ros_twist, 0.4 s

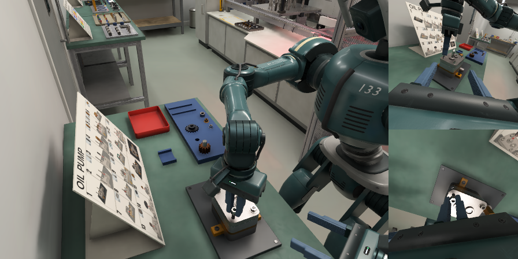R 496 102 121, 0 0 -100, 58 -81 -1, 12. L 395 220 138, 45 -88 -13, -89 -45 -1, 75. Base. Camera 725 446 631, -29 -76 -57, -93 37 -2

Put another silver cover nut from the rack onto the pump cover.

right_twist: {linear: {x: 0.003, y: 0.000, z: -0.013}, angular: {x: 0.00, y: 0.00, z: 0.00}}
right_gripper: {position: 0.006}
left_twist: {linear: {x: 0.000, y: 0.000, z: 0.000}, angular: {x: 0.00, y: 0.00, z: 0.00}}
left_gripper: {position: 0.075}
cmd_vel: {linear: {x: 0.000, y: 0.000}, angular: {z: 0.000}}
